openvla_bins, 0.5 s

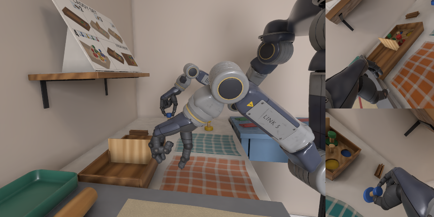R 29 26 944, 4 98 17, -98 0 22, 13, tips 15 26 124, 16 63 125, 7 45 63, -10 41 57, -22 42 51. L 21 129 474, -6 97 23, 86 16 -48, 41, tips 15 -19 124, 23 -75 125, 6 -75 125, -10 -40 66, -22 -39 60. Base. Camera 1114, -3 -98 -17

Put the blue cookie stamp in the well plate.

61 142 63 128 128 128 0 129 129 128 128 128 128 128 128 128 128 128 128 128 128 128 128 128 128 128 128 128 110 128 128 128 128 128 128 128 128 128 128 128 128 128 128 128 128 128 128
